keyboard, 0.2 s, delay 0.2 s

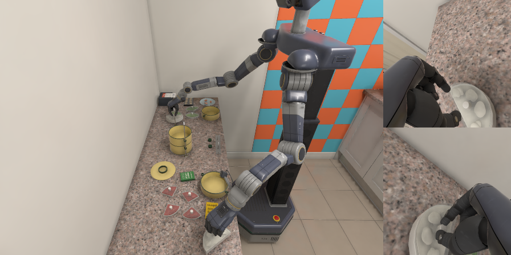R -158 804 1292, 1 100 0, -100 1 3, 1, tips 16 35 124, 16 58 126, 7 45 63, -10 43 56, -22 42 51. L 70 771 409, 0 100 0, 88 0 48, 19, tips 15 -23 124, 15 -71 125, 6 -43 74, -10 -40 66, -21 -39 60. Base. Camera 872, -2 58 81, 100 3 0

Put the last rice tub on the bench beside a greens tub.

R> x1
